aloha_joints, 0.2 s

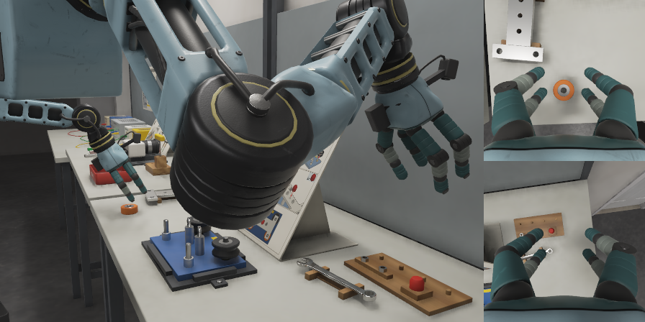R joints -19 45 26 133 -142 95 -54, 403 -426 226, 43 -20 -88, -42 -91 0, 59, tips 19 -38 131, 19 38 131, -19 38 131, -19 -38 131. L joints -41 48 10 125 -137 51 -90, 360 325 62, 45 -17 -88, -34 -94 0, 57, tips 19 36 131, 19 -36 131, -19 -36 131, -19 37 131. Torso joints 842. Base. Camera -180 -676 353, 67 72 -19, 73 -68 0
[-0.716, 0.843, 0.169, 2.177, -2.396, 0.897, -1.572, 0.51, 0.019, 0.036, 0.131, 0.019, -0.036, 0.131, -0.019, -0.036, 0.131, -0.019, 0.037, 0.131, -0.326, 0.782, 0.448, 2.316, -2.476, 1.660, -0.944, 0.53, 0.019, -0.038, 0.131, 0.019, 0.038, 0.131, -0.019, 0.038, 0.131, -0.019, -0.038, 0.131, 0.842, 0.000, 0.000, 0.000]

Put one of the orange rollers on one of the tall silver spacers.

[-0.693, 0.815, 0.128, 2.135, -2.428, 0.869, -1.594, 0.51, 0.019, 0.037, 0.131, 0.019, -0.037, 0.131, -0.019, -0.037, 0.131, -0.019, 0.037, 0.131, -0.326, 0.782, 0.448, 2.316, -2.476, 1.660, -0.944, 0.53, 0.019, -0.038, 0.131, 0.019, 0.038, 0.131, -0.019, 0.038, 0.131, -0.019, -0.038, 0.131, 0.842, 0.000, 0.000, 0.000]
